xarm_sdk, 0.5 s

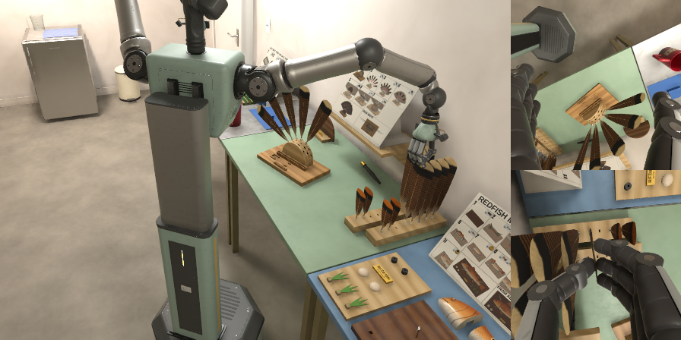R 211 -810 342, -20 -4 -98, -62 78 9, 0, tips 0 -9 145, 23 7 147, 0 7 146, -23 7 147. L 479 199 563, 0 0 -100, 99 16 0, 126, tips 0 76 145, 23 -74 147, 0 -74 147, -23 -74 147. Base. Camera -1193 -636 1120, 80 26 -54, 32 -95 1
right.set_servo_cartesian([211.2, -810.1, 341.7, 174.6, -10.2, -140.2])
right.set_gripper_position(0)
right.move_thumb(0.0, -8.6, 144.5)
right.move_index(23.0, 6.8, 146.6)
right.move_middle(0.0, 7.3, 145.8)
right.move_ring(-23.0, 6.9, 146.5)
left.set_servo_cartesian([479.2, 198.6, 563.4, -179.8, 0.1, 99.1])
left.set_gripper_position(850)
left.move_thumb(0.0, 75.7, 144.9)
left.move_index(23.0, -74.1, 146.5)
left.move_middle(0.0, -74.1, 146.5)
left.move_ring(-23.0, -74.1, 146.5)
base.move(0.0, 0.0, 0.0)

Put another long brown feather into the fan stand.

right.set_servo_cartesian([234.5, -774.1, 369.5, 173.7, -10.3, -140.1])
right.move_thumb(0.0, -0.9, 141.1)
right.move_index(23.0, 2.0, 144.8)
right.move_middle(0.0, 4.8, 144.4)
right.move_ring(-23.0, 2.1, 144.8)
left.set_servo_cartesian([478.6, 199.0, 563.6, -179.7, 0.2, 99.1])
base.move(0.2, 0.0, 0.0)
